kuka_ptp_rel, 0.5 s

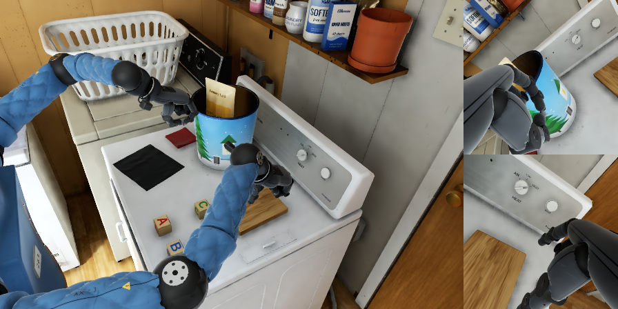R joints 102 21 -86 64 -114 68 -128, 726 -125 134, 1 10 -99, 100 -6 1, 66, tips 17 -9 123, 29 101 125, 6 44 75, -13 40 67. L joints 115 37 -85 105 65 -87 69, 590 149 243, 15 2 -99, -99 -4 -15, 0, tips 17 -35 106, 25 -54 108, 6 -45 65, -13 -42 58. Torso joints 308. Camera 312 -605 782, 40 66 -64, 87 -49 3

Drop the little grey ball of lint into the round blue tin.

R: PTP_REL {A1 0.39, A2 0.14, A3 0.12, A4 0.34, A5 0.09, A6 0.35, A7 0.09}
R: GRIP(65.6)
L: PTP_REL {A1 2.70, A2 -5.06, A3 -2.53, A4 -21.52, A5 -3.89, A6 4.34, A7 -6.85}
SET_torso({t1 -2.8})
